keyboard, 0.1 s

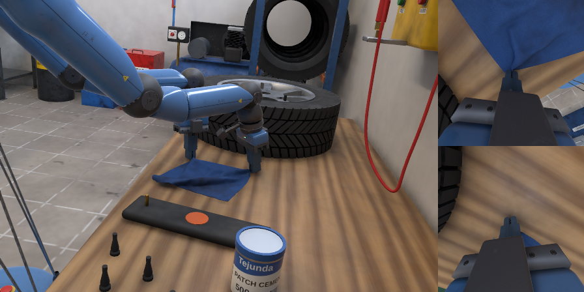R 147 436 1026, 21 97 11, 48 -1 -88, 3. L -47 436 1081, 5 99 -9, -87 0 -50, 3. Camera 454, 3 35 94, 100 -9 0

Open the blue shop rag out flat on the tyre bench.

R> a7 r1 w3 L> a7 w3 z2
